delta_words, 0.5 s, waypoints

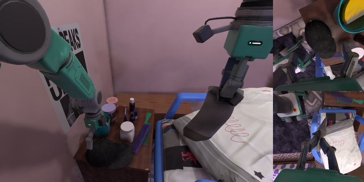R 202 152 251, 0 100 0, 34 0 94, 7. L -178 495 409, -1 100 0, 30 0 95, 116. Base. Head 0 30. Camera 1139, 0 52 85, 100 0 0

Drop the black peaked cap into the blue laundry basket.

R right 0 tipaway 0 close 3 L left 1 down 112 ccw 4 B500500500
